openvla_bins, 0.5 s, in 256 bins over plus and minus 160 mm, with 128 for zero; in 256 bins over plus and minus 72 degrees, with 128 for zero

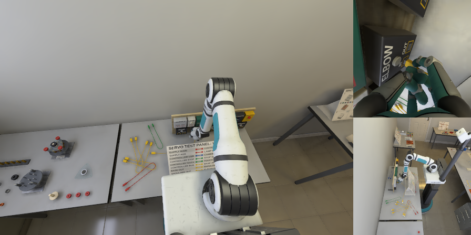R 149 139 1151, -10 17 98, -49 85 -20, 21, tips 0 32 89, 13 -4 144, -1 -8 125, -9 12 145, 16 5 105. Base. Camera 1876, 0 -60 -80

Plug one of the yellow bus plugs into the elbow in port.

127 123 130 128 128 128 31 128 128 128 128 128 128 128 128 128 128 128 128 128 128 128 128 128 128
